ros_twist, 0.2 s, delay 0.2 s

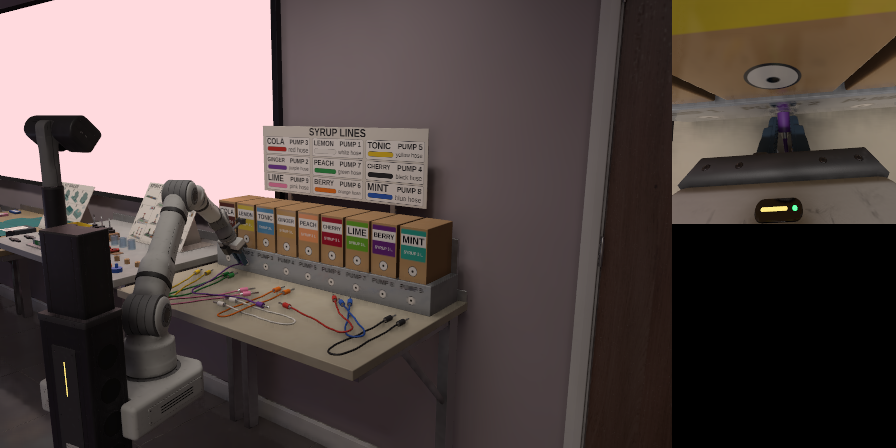R 762 182 47, 52 -10 -85, -20 -98 -1, 17. Base. Camera -1031 -1123 639, 88 43 -20, 44 -90 0

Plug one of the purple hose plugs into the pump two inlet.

twist: {linear: {x: -0.024, y: 0.005, z: -0.001}, angular: {x: 0.00, y: 0.00, z: 0.00}}
gripper: {position: 0.000}
cmd_vel: {linear: {x: 0.000, y: 0.000}, angular: {z: 0.00}}
